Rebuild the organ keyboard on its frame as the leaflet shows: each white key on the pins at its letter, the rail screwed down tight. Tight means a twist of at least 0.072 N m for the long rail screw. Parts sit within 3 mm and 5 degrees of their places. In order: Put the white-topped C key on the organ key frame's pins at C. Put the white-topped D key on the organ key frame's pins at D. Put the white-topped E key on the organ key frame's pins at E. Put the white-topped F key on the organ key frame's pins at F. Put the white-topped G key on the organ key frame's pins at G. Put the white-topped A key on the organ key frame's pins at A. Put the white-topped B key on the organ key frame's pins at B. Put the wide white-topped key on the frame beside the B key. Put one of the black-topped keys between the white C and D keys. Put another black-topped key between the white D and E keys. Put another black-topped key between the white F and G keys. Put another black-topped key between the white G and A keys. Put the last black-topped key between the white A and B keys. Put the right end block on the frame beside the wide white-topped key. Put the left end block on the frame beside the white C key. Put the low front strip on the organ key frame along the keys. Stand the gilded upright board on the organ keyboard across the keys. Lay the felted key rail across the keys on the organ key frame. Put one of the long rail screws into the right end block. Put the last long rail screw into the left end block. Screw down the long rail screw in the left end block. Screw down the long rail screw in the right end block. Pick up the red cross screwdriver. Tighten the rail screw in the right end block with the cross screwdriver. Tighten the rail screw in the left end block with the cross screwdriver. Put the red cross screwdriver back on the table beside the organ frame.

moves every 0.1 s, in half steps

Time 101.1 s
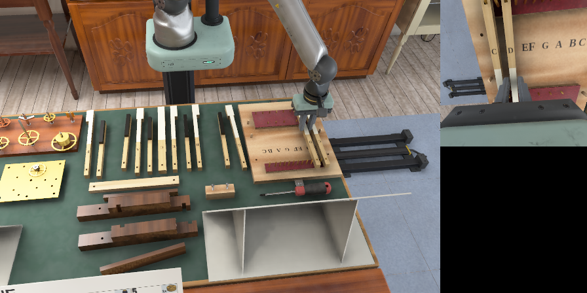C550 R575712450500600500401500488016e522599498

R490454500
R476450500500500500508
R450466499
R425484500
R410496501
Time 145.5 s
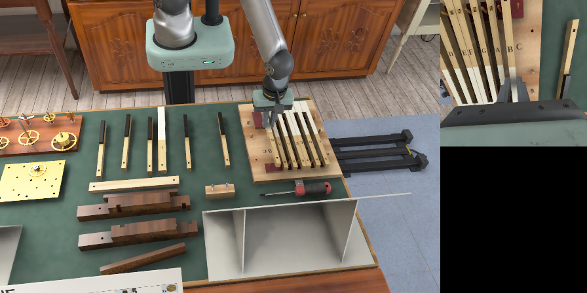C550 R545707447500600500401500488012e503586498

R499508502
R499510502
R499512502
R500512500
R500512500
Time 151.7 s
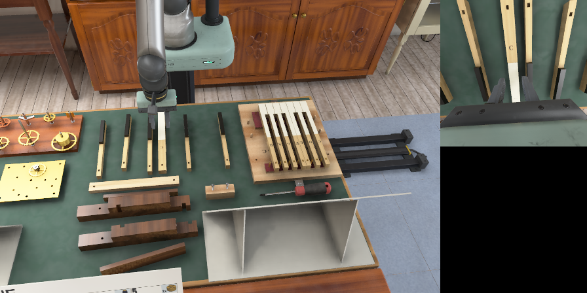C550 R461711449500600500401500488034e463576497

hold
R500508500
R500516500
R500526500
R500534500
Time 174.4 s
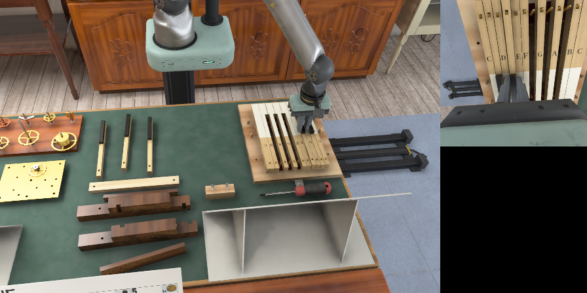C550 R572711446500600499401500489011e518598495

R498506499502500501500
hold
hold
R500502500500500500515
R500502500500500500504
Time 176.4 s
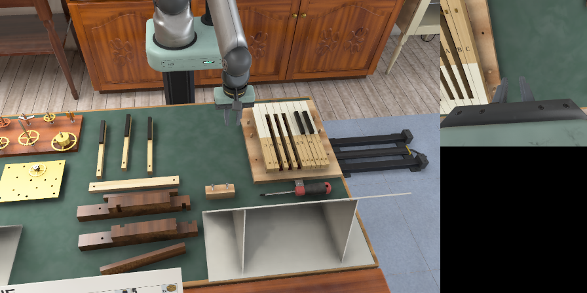C550 R514703445500600500401500489023e487578499

R393500500
R393502500
R393502500
R393500500500500500500
R393500500
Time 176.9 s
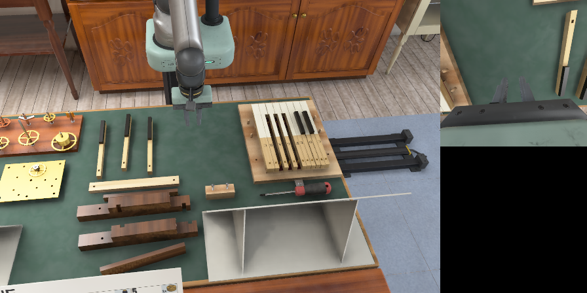C550 R484704445500600500401500488023e473575500

R392500499
R392502499
R401504500
R418512500
R440520500
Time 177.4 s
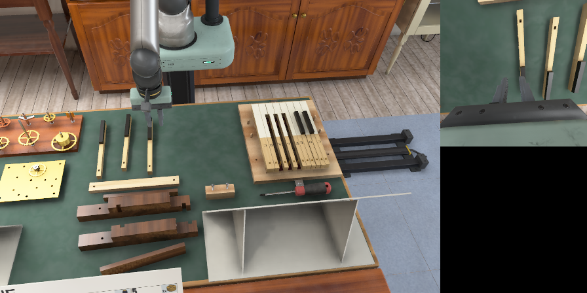C550 R456705444500600500401500488023e460575499

R468526500
R488524499
R498512499
hold
hold
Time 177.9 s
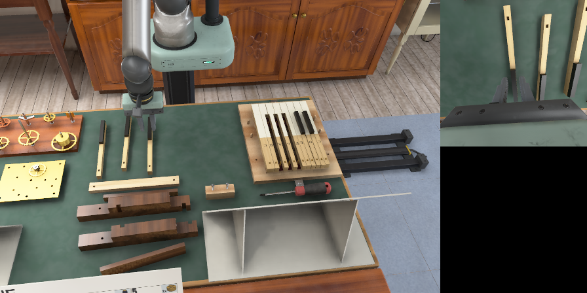C550 R452709444500600500401500489023e458577496

hold
R500508500
R500518500
R500528500
R502534501
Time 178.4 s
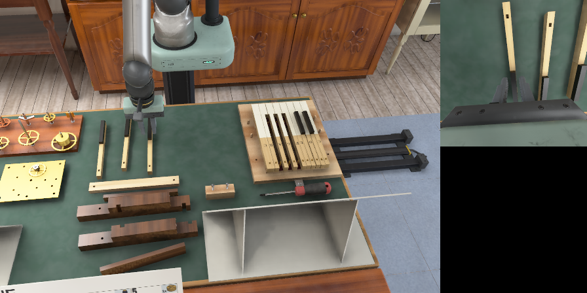C550 R452714444500600500401500489023e458579494

R502530501
R500520500
hold
R500502500
R500500500500500500477
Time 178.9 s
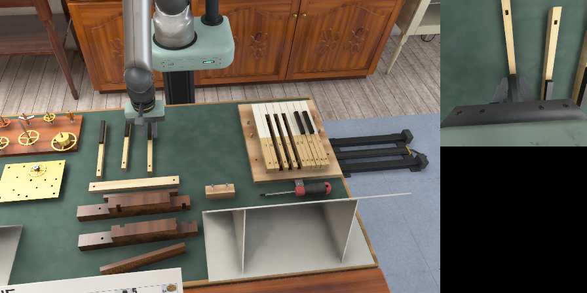C550 R452718444500600500401500489023e458582490

hold
hold
hold
R500498500
R500486500
R500470500
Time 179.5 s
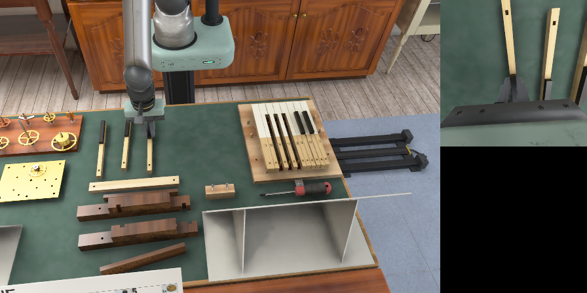C550 R452716444500600500401500489011e458581491

R503446499
R509428501
R530432501
R556450500
R582474498500500500500
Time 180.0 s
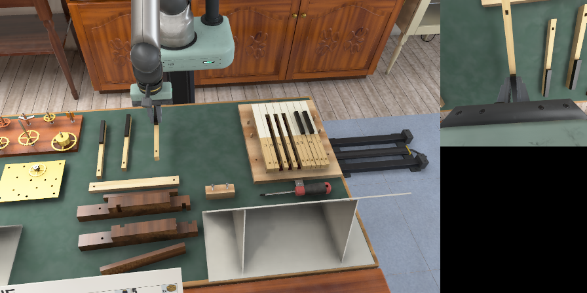C550 R461700444500600500401500489011e462573503

R598492499
R604500501
R604502501
R605500499498500499500
R606500497
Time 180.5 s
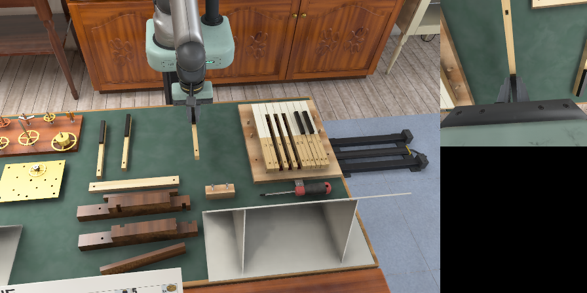C550 R490700444500600499401500489011e474573503

R607500500
R605502499
R604502501
R605500499
R605500499
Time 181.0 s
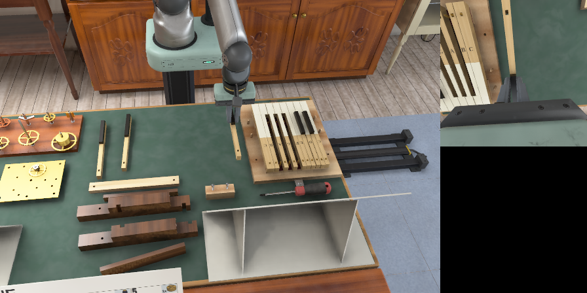C550 R520700445500600499401500489011e487577501

R605500499498500499500
R604500501
R604500501
R605500499e547528488
R602502500498500499500e547530488
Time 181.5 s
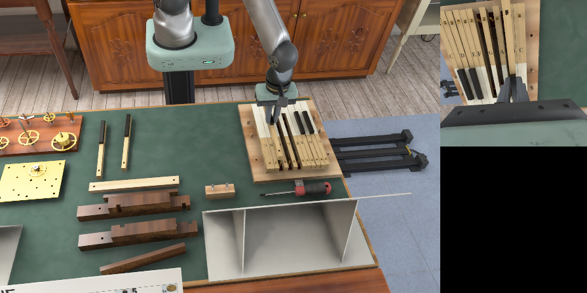C550 R549700445500600499401500489011e501583499

R588506499e544530492
R570510500e539528493
R542518499e526522491
R514522500
R503514499
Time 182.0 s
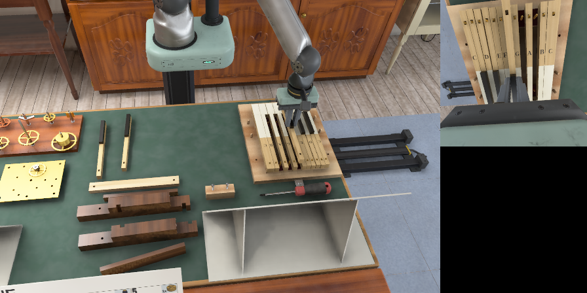C550 R562704445500600498401500489011e510590497

R500506500
hold
hold
R500504500
R499506497
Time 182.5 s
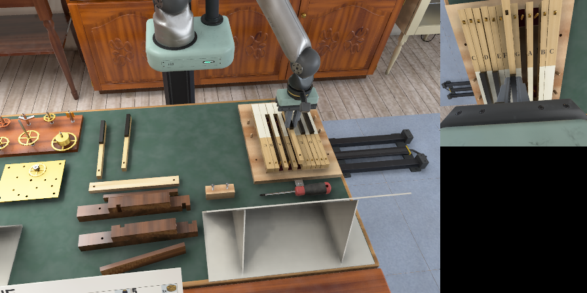C550 R562705445501600498401500489011e510591496

R499504497
hold
hold
R500502500
R500508500
R500512500
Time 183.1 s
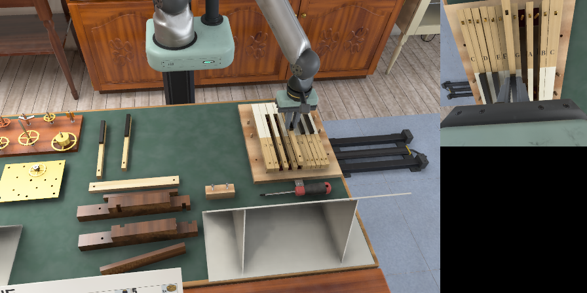C550 R562706445501600498401500489011e511591496

R500512500
R500510500
R500512500502500501500
R500510500
R500512500
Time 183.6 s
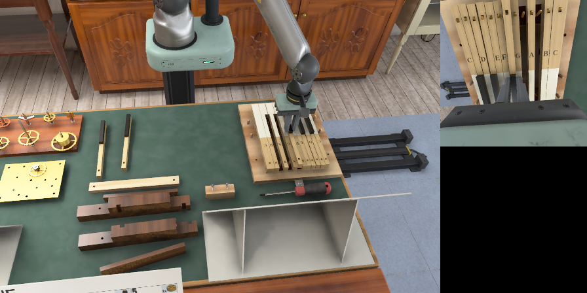C550 R562709445500600499401500489011e512593494

R500510500
R500510500503500499500
R500508500
hold
R500502500
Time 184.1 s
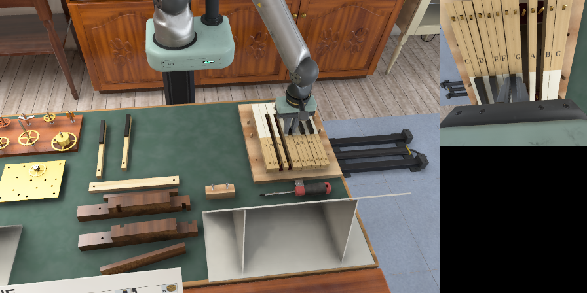C550 R562711445500600500401500489011e512595493

hold
R500500500
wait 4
R500500500500500500515
R500500500500500500504
R500494500
R500482500
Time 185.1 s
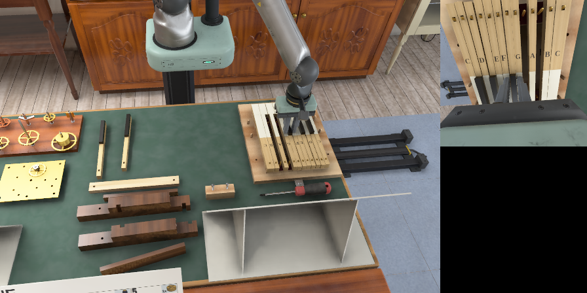C550 R562710445500600500401500489015e512594493

R490470500500500500508
R476460500
R451464500
R421482502
R402496501
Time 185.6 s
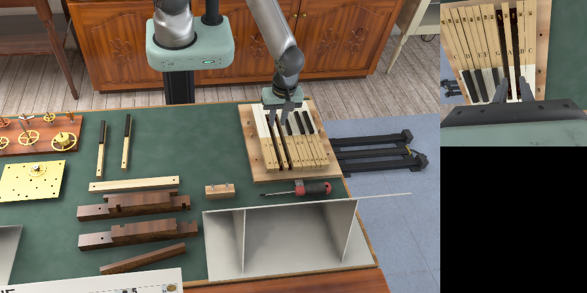C550 R548703445500600500401500489023e504586497

R397500502
R396500504
R396502504
R396502504499502502500
R396500504
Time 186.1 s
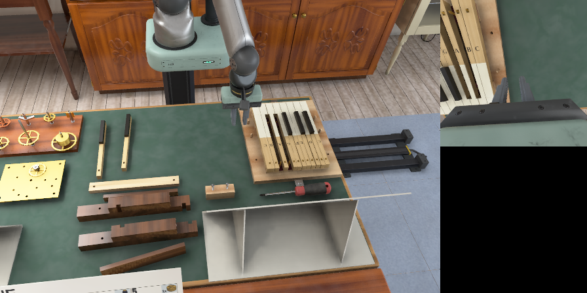C550 R519703446500600499401500489023e489579499

R394500503
R394502503
R396502504
R397500502502502501500
R397500502
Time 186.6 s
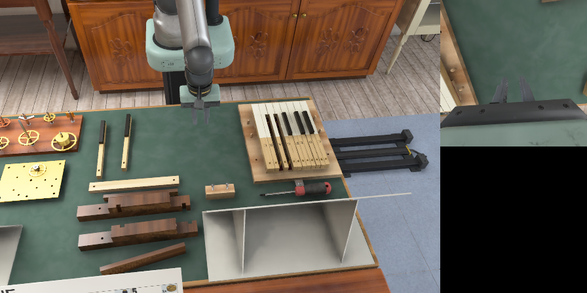C550 R490703446500600500400500490023e476575501

R396502504
R396500504
R396500504500500500500
R394502503
R394502503500502500500
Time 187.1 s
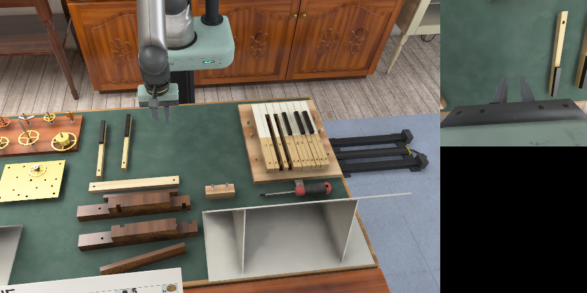C550 R460704446500600500400500490023e463574502

R397502502
R396500504
R406506503
R424514501
R451520500
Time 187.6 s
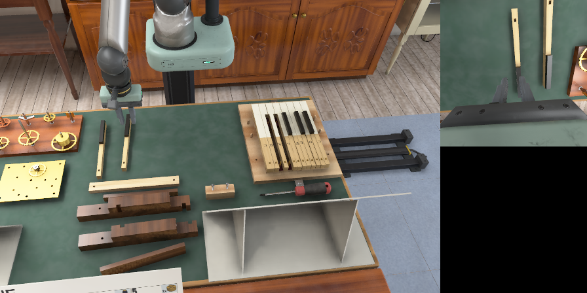C550 R435706447500600500400500491023e451575501

R476526500
R493522500
hold
hold
R500500500
hold
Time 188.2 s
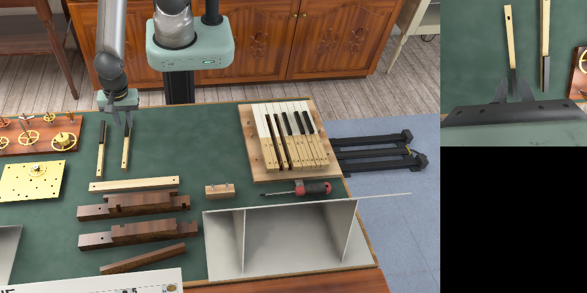C550 R434710447500600500400500491023e448578498

R500504500
R500510500
R500522500
R500532500
R500534500
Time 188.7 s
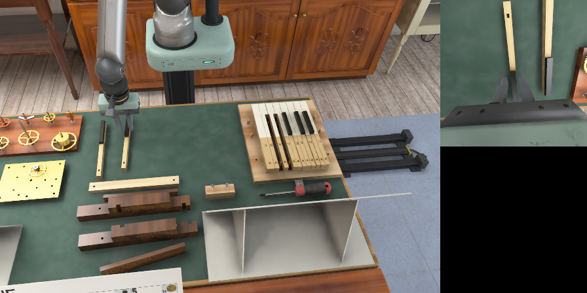C550 R434714447500600500400500491023e447580495

R500526500
R500516500500502500500
hold
hold
R500500500500500500477
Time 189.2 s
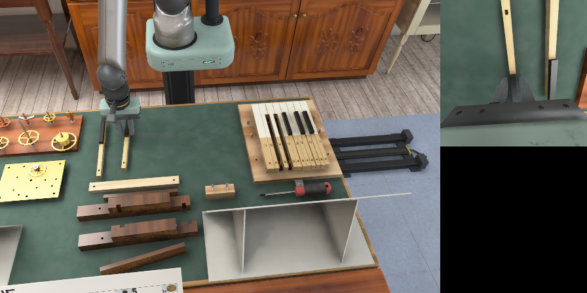C550 R434718447500600500400500492023e447582492

hold
hold
hold
R500498500
R500486500
R500470500
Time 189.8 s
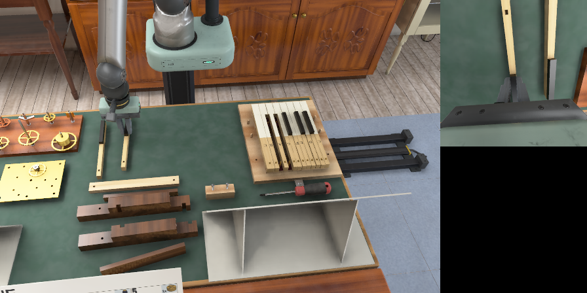C550 R434716447500600500400500492011e447581493

R502446501
R509428501
R532432500
R556450497
R580472497500498500500
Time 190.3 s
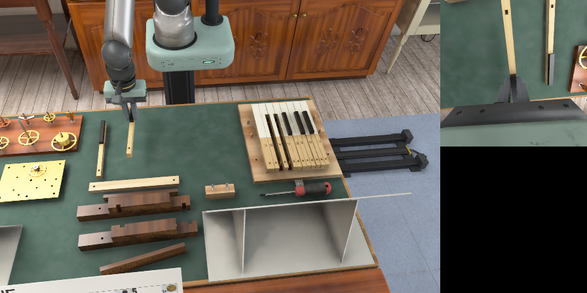C550 R443700447500600500400500492011e453573504

R599492497
R605500495
R605500495
R606500497
R606500497498498499500
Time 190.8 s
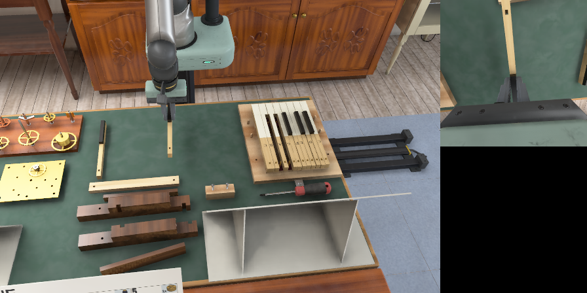C550 R472700446500600500400500491011e465572505

R604500496
R604500496
R604502496
R604502496500498500500
R604500496
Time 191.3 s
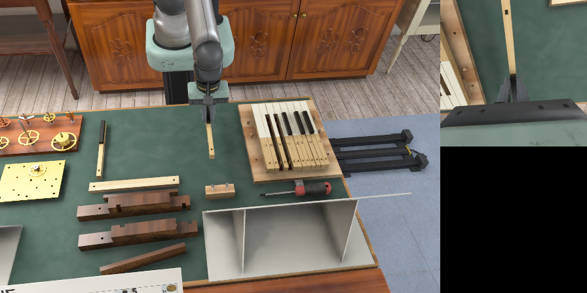C550 R501700446500600499401500490011e478574503

R604500496
R604500496498500499500
R604500496
R604500496
R604502496498498499500
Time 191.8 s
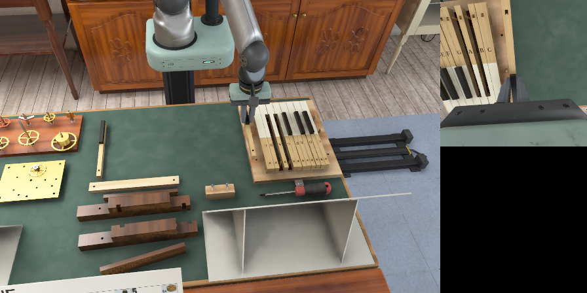C550 R530700445500600499401500489011e491579500

R604500496
R602500497
R589506498
R569512499
R540518498
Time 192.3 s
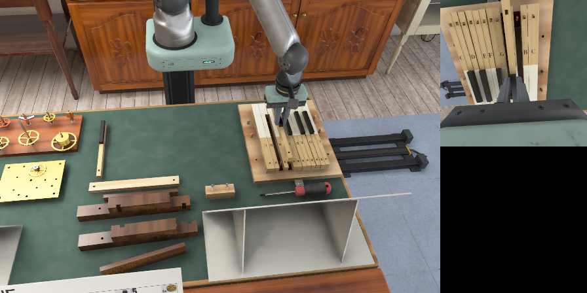C550 R554702445500600498401500489011e505586497

R516522499
R504514498
hold
R500500500
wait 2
R500504500
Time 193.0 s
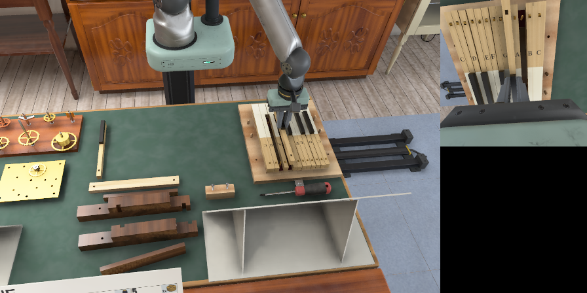C550 R555705445500600498401500489011e506588496

R500510500
R500512500
R500510500
R499510502
R499510502
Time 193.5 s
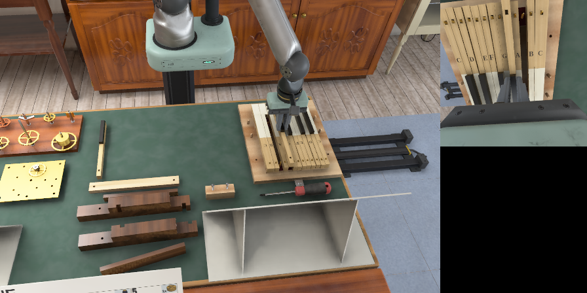C550 R555708445500600498401500489011e507590495

R500512500
R501512498502500501500
R500510500
R500510500
R500510500502500501500
